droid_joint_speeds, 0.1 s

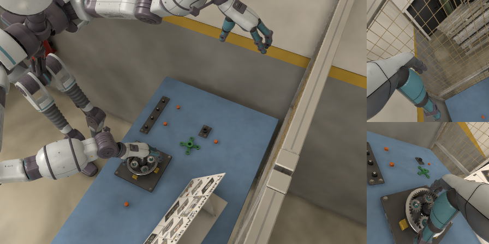R joints 90 54 -81 111 64 -48 18, 695 -129 60, 2 3 -100, 73 69 4, 119, tips 22 -20 148, 30 138 149, 6 138 151. L joints 127 8 -35 42 22 -100 15, 952 189 668, 7 17 -98, -98 -15 -10, 119, tips 21 14 152, 30 -130 154, 6 -130 154. Torso joints 483. Camera 1253 -597 1458, -31 45 -84, 83 56 -1

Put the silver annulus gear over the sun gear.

[-0.03, 0.01, 0.00, 0.00, -0.02, 0.03, -0.01, 0.00, 0.000, 0.000, 0.000, 0.000, 0.000, 0.000, 0.000, 0.000, 0.000, 0.00, 0.00, 0.00, 0.00, 0.00, 0.00, 0.00, 0.00, 0.000, 0.000, 0.000, 0.000, 0.000, 0.000, 0.000, 0.000, 0.000, 0.000]
